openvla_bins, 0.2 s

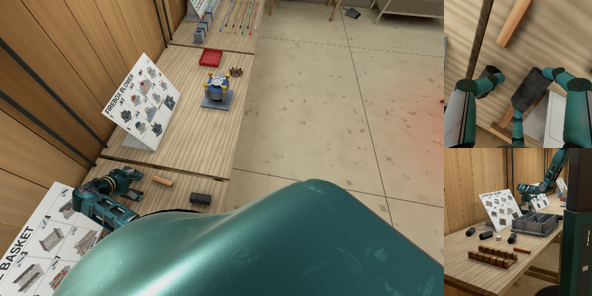R -382 168 811, 5 35 94, -25 91 -33, 82, tips 0 -35 152, 49 28 152, -49 28 152. Base. Camera 850, 0 -52 -86

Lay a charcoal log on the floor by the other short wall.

130 121 109 128 126 125 116 128 128 128 128 128 128 128 128 128 128 128 128
